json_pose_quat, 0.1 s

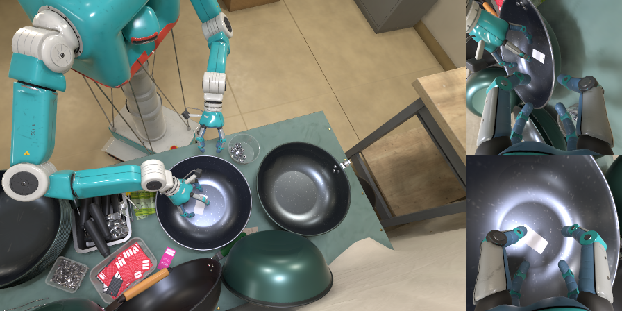R 487 -366 69, 58 11 -81, 17 -99 -1, 73, tips 0 -43 123, 43 0 123, 0 43 123, -45 0 123. L 446 -189 130, 32 -67 -67, -84 12 -52, 59, tips 0 36 123, 36 0 123, 0 -36 123, -36 0 123. Camera 577 -544 987, -5 39 -92, 89 43 13
{"right": {"position": [0.487, -0.366, 0.069], "rotation": [0.032, -0.947, -0.080, -0.310], "gripper": 0.073, "thumb": [0.000, -0.043, 0.123], "index": [0.043, 0.000, 0.123], "middle": [0.000, 0.043, 0.123], "ring": [-0.045, 0.000, 0.123]}, "left": {"position": [0.446, -0.189, 0.130], "rotation": [0.067, 0.528, -0.747, 0.398], "gripper": 0.059, "thumb": [0.000, 0.036, 0.123], "index": [0.036, 0.000, 0.123], "middle": [0.000, -0.036, 0.123], "ring": [-0.036, 0.000, 0.123]}}

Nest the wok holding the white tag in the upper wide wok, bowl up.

{"right": {"position": [0.471, -0.386, 0.111], "rotation": [0.036, -0.942, -0.053, -0.329], "thumb": [0.000, -0.044, 0.123], "middle": [0.000, 0.044, 0.124], "ring": [-0.043, 0.000, 0.123]}}
